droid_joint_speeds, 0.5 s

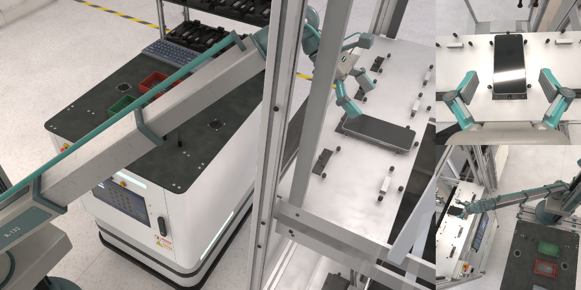R joints -47 121 290 282 -34 -83 -141, 835 646 404, 76 1 -64, 1 -100 0, 96. Torso joints 384. Base. Camera 916 -107 954, -37 60 -71, 85 52 -1

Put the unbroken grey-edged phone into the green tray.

[0.04, -0.08, -0.005, -0.004, 0.02, 0.08, 0.01, 0.00, 0.000, 0.000, 0.000, 0.000]
